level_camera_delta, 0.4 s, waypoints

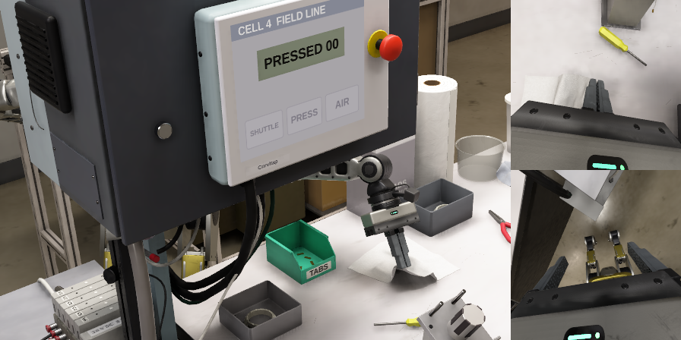R -416 817 1756, 0 100 0, -99 0 17, 110. L 255 963 1481, 23 84 -50, -91 -1 -42, 2. Camera 1033, -3 44 90, 100 6 0

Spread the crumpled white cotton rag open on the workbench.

R500500500 L494508496502500500498
